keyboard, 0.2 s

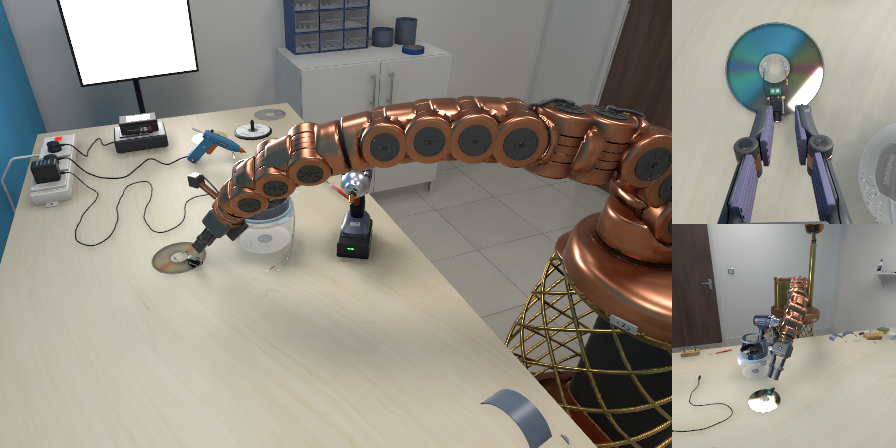R -280 612 853, -56 78 29, 46 0 89, 18. Camera 674, 0 55 83, 100 -1 0

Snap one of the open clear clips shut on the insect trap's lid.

> d26 r17 s6 e4 j1 x18
